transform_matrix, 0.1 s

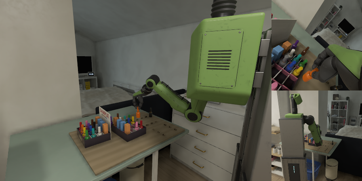R 485 -262 986, 6 -9 -99, 96 -28 8, 6, tips 15 36 124, 24 56 125, 6 57 125, -10 43 56. Base. Camera 41 558 1310, 48 -85 -22, -87 -49 0
matrix: 0.290 0.955 0.056 0.485 0.954 -0.285 -0.090 -0.262 -0.070 0.079 -0.994 0.986; gripper: 0.006; thumb: 0.015 0.036 0.124; index: 0.024 0.056 0.125; middle: 0.006 0.057 0.125; ring: -0.010 0.043 0.056
base: 0.000 0.000 0.000

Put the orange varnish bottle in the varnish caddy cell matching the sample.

matrix: 0.245 0.968 0.057 0.475 0.969 -0.243 -0.039 -0.230 -0.024 0.065 -0.998 0.977; gripper: 0.000; thumb: 0.016 0.045 0.121; index: 0.023 0.052 0.124; middle: 0.006 0.052 0.123; ring: -0.010 0.042 0.056
